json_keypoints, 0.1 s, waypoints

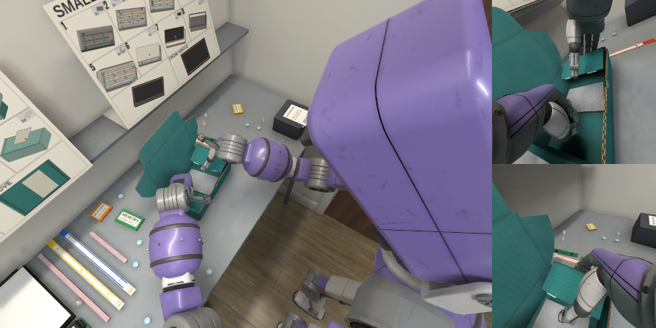R 600 -142 912, 44 34 -83, 26 -93 -24, 77, tips 15 1 124, 21 94 126, 4 93 126, -12 92 121. L 587 -12 865, 1 -1 -100, -69 72 -2, 0, tips 15 -42 121, 21 -53 123, 4 -56 123, -12 -61 122. Base. Camera 228 208 1620, 30 -47 -83, -84 -54 0
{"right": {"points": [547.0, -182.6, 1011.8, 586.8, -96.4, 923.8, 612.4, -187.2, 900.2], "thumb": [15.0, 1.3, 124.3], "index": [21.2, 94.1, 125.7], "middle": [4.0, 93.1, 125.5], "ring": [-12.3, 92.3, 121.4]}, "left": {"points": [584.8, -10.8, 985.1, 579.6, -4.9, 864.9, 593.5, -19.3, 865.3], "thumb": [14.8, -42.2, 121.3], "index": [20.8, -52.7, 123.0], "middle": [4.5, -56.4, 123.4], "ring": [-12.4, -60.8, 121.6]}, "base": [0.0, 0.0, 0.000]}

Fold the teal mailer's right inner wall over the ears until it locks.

{"right": {"points": [550.5, -185.8, 1007.1, 593.3, -108.7, 915.3, 614.1, -188.6, 896.9], "thumb": [14.9, 9.0, 124.3], "index": [21.3, 94.4, 125.7], "middle": [4.0, 87.7, 125.5], "ring": [-12.3, 85.8, 121.4]}, "left": {"points": [583.9, -11.4, 968.7, 572.7, -0.6, 848.8, 593.6, -22.2, 848.6], "thumb": [14.8, -34.9, 123.9], "index": [21.4, -59.4, 125.6], "middle": [4.1, -59.1, 124.9], "ring": [-12.4, -60.8, 121.7]}, "base": [0.0, -0.1, 0.000]}
